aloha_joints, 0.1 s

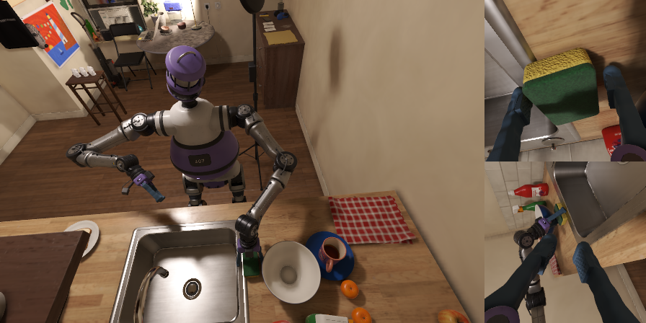R joints 63 69 -60 142 53 -44 -35, 432 -138 199, 63 64 -44, -51 -8 -85, 22. L joints 78 31 -82 71 67 -73 41, 670 229 23, 35 0 -94, 0 100 1, 88. Torso joints 263. Camera 925 241 1004, -63 -1 -78, 6 100 -6
[1.366, 0.548, -1.440, 1.238, 1.164, -1.267, 0.718, 0.88, 1.092, 1.201, -1.050, 2.477, 0.934, -0.762, -0.602, 0.22, 0.263]

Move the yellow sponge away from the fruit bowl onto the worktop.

[1.366, 0.546, -1.439, 1.237, 1.164, -1.267, 0.718, 0.48, 1.092, 1.201, -1.050, 2.477, 0.934, -0.762, -0.602, 0.22, 0.263]
